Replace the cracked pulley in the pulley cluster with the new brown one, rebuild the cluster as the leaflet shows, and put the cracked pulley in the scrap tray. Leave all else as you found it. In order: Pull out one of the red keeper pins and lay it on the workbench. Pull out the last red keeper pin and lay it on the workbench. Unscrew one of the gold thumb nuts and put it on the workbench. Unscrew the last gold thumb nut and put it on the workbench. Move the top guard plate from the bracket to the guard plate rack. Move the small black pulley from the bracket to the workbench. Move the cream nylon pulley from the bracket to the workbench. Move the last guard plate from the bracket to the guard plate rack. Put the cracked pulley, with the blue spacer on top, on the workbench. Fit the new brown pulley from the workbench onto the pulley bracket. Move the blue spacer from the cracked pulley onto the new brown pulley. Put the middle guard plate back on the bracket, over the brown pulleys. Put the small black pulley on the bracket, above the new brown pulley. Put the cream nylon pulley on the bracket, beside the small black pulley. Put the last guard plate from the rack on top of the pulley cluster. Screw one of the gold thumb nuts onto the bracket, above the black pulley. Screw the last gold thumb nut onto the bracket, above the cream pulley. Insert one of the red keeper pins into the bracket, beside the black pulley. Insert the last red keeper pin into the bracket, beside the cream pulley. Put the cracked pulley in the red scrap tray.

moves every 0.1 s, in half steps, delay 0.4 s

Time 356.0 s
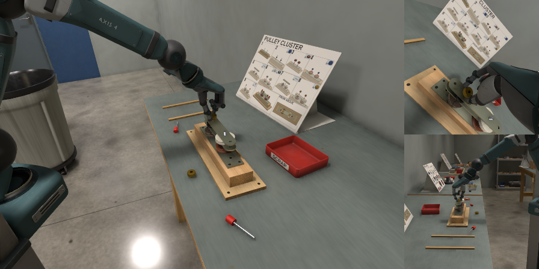C531 R501591437500600500591500542003t501533624i530559625m506544570e406497389

Rt510500499i491499500
Rt504508499i497492499
Rt501513498i501487498
Rt498512498i502487497
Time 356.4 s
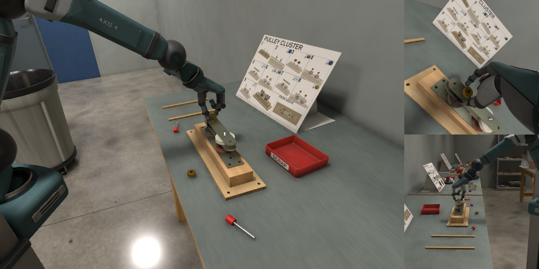C531 R501591437500600500591499542014t507527624i524567625m506544570e406497389

hold
Rt497510498i503488497
Rt496511498
Rt495512498i504488497
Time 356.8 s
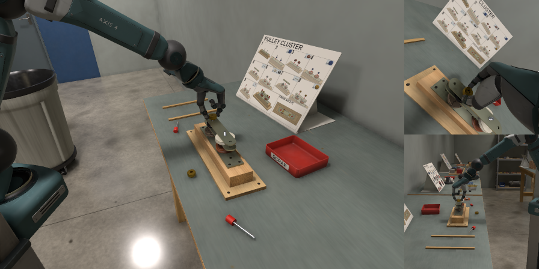C531 R501591437500600500591499542011t516529624i515565625m506544570e406497389

Rt496513497i505487496
Rt496514497i505486496
Rt498514498i503486497
Rt499514498i500486497
